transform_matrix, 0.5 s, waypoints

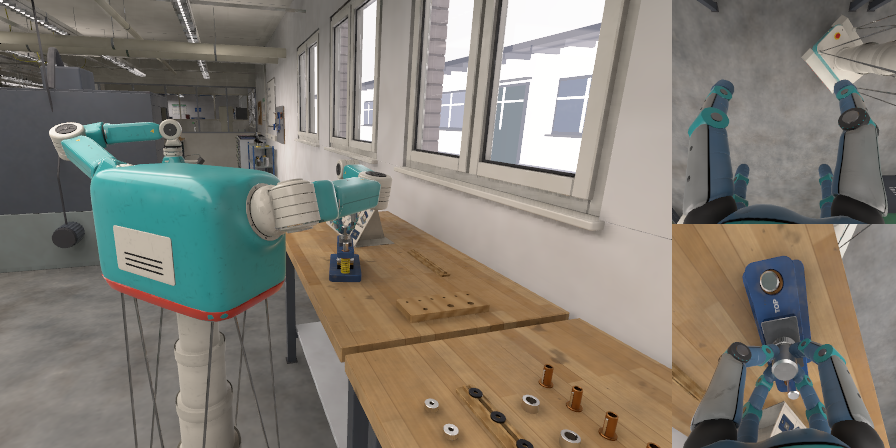R 563 -126 152, -3 1 -100, 45 89 -1, 17, tips 0 -16 122, 17 0 123, 0 15 122, -14 0 122. L 291 402 277, 0 0 -100, 0 -100 0, 126, tips 0 73 123, 73 0 123, 0 -73 123, -73 0 123. Base. Camera -608 -738 529, 84 47 -26, 49 -87 1
right matrix: -0.891 0.452 -0.034 0.563 0.452 0.892 0.007 -0.126 0.033 -0.009 -0.999 0.152; gripper: 0.017; thumb: 0.000 -0.016 0.122; index: 0.017 0.000 0.123; middle: 0.000 0.015 0.122; ring: -0.014 0.000 0.122
left matrix: 1.000 0.000 0.000 0.291 0.000 -1.000 0.002 0.402 0.000 -0.002 -1.000 0.277; gripper: 0.126; thumb: 0.000 0.073 0.123; index: 0.073 0.000 0.123; middle: 0.000 -0.073 0.123; ring: -0.073 0.000 0.123
base: 0.000 0.000 0.000

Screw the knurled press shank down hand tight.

right matrix: -0.893 0.449 -0.035 0.564 0.449 0.893 0.006 -0.126 0.034 -0.010 -0.999 0.152; gripper: 0.021; thumb: 0.000 -0.019 0.122; index: 0.019 0.000 0.123; middle: 0.000 0.017 0.123; ring: -0.017 0.000 0.122
